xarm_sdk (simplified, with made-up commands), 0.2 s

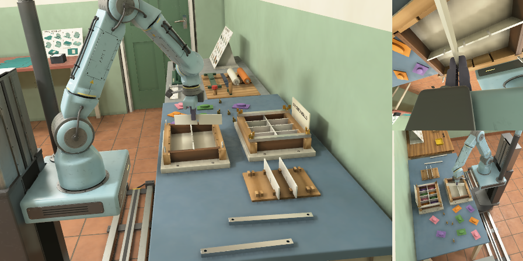R 441 211 130, 1 0 -100, -21 -98 0, 3. Base. Camera 409 -1046 603, 3 92 -39, 100 -6 -7
arm.set_servo_cartesian([441.2, 211.0, 130.1, -179.8, -0.3, -12.1])
arm.set_gripper_position(31)
base.move(0.0, 0.0, 0.0)

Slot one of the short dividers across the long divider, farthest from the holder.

arm.set_servo_cartesian([422.4, 245.8, 129.1, -179.8, 0.2, -3.1])
arm.set_gripper_position(0)
base.move(0.0, 0.1, 0.0)
